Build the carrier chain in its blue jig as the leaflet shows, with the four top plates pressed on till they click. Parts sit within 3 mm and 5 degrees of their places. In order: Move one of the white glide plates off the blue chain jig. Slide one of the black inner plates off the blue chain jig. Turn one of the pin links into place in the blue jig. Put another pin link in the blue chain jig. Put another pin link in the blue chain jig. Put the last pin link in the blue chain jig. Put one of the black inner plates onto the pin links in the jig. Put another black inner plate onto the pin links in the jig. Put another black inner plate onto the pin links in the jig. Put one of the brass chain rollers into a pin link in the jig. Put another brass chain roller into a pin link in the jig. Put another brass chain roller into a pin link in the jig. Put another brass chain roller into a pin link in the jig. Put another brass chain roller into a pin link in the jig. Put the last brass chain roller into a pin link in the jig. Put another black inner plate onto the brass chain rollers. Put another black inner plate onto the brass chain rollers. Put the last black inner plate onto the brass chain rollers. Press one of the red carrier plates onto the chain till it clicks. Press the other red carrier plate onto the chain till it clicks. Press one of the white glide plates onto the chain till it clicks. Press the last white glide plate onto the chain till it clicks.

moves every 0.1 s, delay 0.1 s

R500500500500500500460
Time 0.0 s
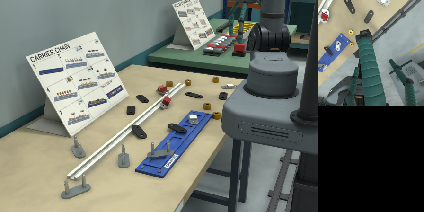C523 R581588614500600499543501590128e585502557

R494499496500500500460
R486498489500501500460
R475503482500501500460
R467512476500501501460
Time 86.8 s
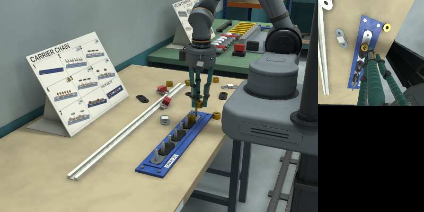C523 R531633568501600501582499557029e563510560

R477506480499500501500
R486507488
R493507494
R497505498
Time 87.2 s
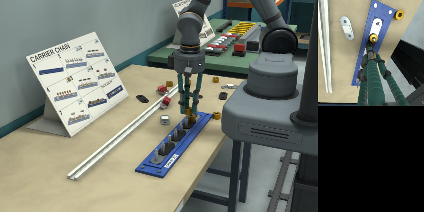C523 R526636563500600500582499557029e556512558

hold
hold
hold
R501503501
R501507501
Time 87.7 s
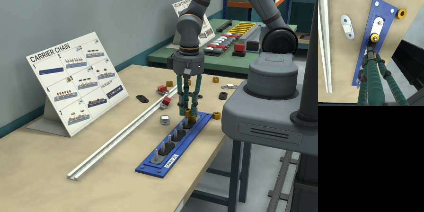C523 R525636563500600500582500557029e555513558

R500508501
R500508500
R500508500
R500509500
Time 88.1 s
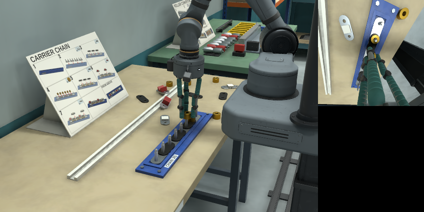C523 R525640564500600500582500557029e552515559

R500511500
R501513500
R501512500
R501509500
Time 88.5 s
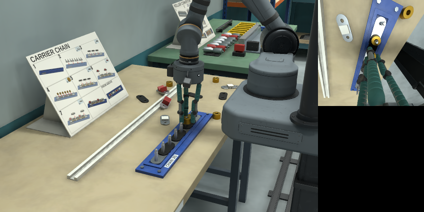C523 R525645564500600500582500557029e548518559

R500505500
hold
hold
R500500500
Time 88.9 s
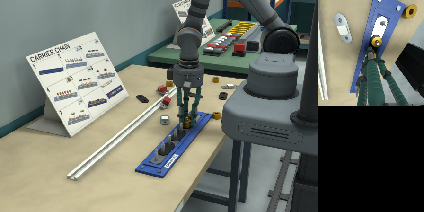C523 R525647564500600500582500557029e547519559

hold
hold
hold
R500500500500500500517
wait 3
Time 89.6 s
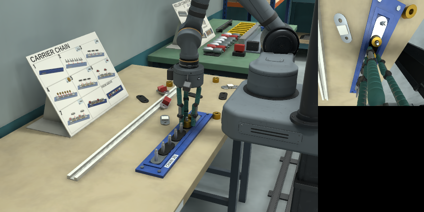C523 R525647564500600500582500557041e548519559

hold
hold
R500495500
R500484501500499500500
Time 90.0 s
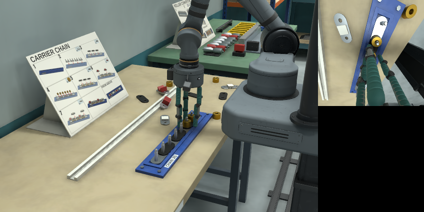C523 R525646564500600500582500557046e548518559

R495475505500496500500
R482471514500490500500
R470474523500485500500
R462482529500484499500
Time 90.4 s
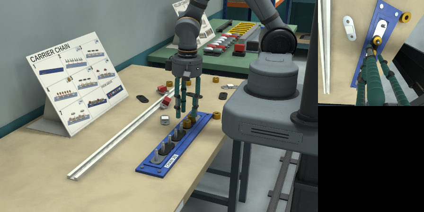C523 R521636568499600500576500565046e552513562

R458491531500484499500
R457497532501484500500
R458500532501485500500
R458502533501485500500
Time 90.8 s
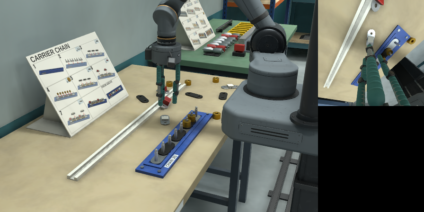C523 R503632581500600499558500581046e540518569

R458505532501485501500
R460508530501485501500
R465510527501486501500
R472512522502488501500e480522511
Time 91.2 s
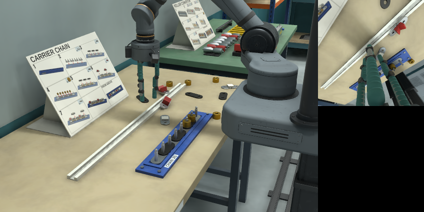C523 R484635596501600499537501593046e527527577

R480513516502491501500
R489511509501494501500
R495508504501496501500
hold
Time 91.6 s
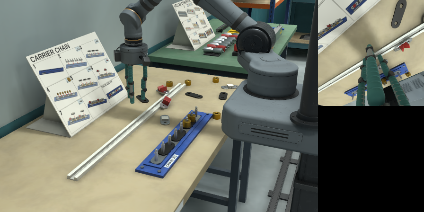C523 R479639601501600500527500596046e522533579

hold
R500500500
hold
hold
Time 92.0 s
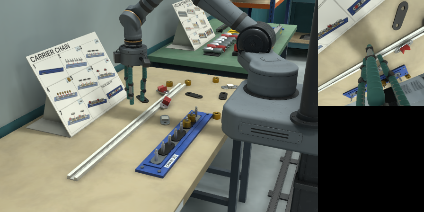C523 R478639601500600500526500596046e522533579

hold
B500496500
B500487500
B500475500
B500465501
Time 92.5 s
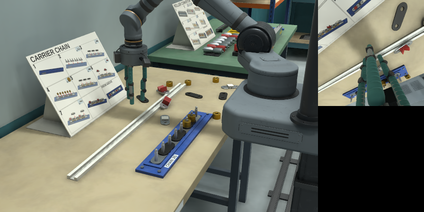C523 R480639603500600501526499596046e524533584

B500456501
B500447501
B500441501
B500437501
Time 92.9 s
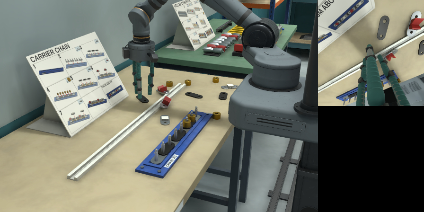C523 R488639621500600501526499597046e533533604

B500434500
B500433501
B500434501
B500436501
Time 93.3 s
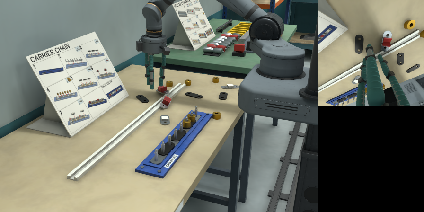C523 R502639651500600500526500597046e545533630

B499441501
B499448501
B500456500
R499500499500500500500 B500464500
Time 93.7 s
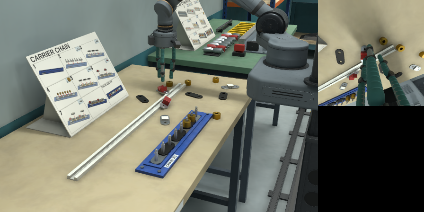C523 R511639670500600500526500597046e555533651

R499500499 B500474500
B500486500
hold
hold
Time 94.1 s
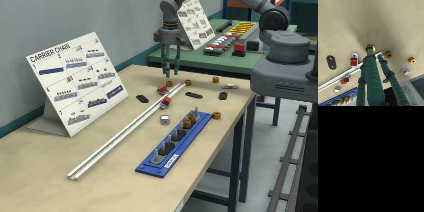C523 R515639679500600500526500597046e558533658

hold
hold
hold
hold
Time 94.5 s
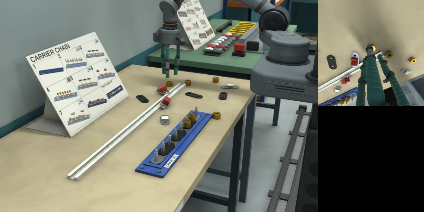C523 R514639678500600500526500597046e558533657

hold
R501510502
R502519505
R501522504500501500500
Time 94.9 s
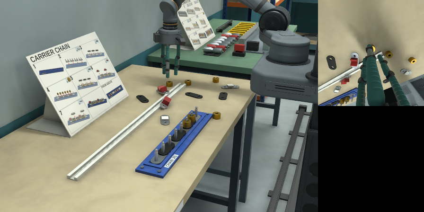C523 R515643679500600500526500597046e557535658

R500520502
R500516500
R500512500
R500507500
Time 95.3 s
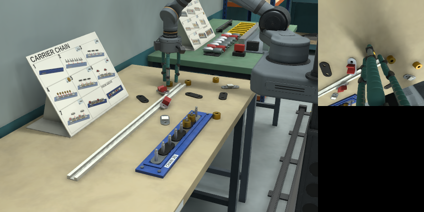C523 R515651679500600500526500596046e555539660

hold
hold
R501500500500500500460
R500500500500500500460
